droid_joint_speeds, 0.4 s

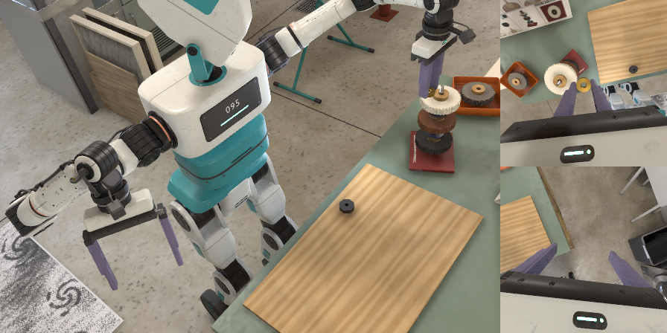R joints 145 81 -101 112 98 -115 54, 367 -442 340, 31 -14 -94, -42 -91 0, 128. L joints 132 54 -113 76 110 -107 20, 474 401 309, 0 -1 -100, 0 -100 1, 35. Torso joints 382. Camera 982 -548 1166, -57 39 -72, 68 72 -15

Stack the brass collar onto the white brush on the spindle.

[0.00, 0.00, 0.00, 0.00, 0.00, 0.00, 0.00, 0.00, 0.02, 0.08, -0.10, -0.33, -0.13, -0.05, -0.44, 0.77, 0.000]
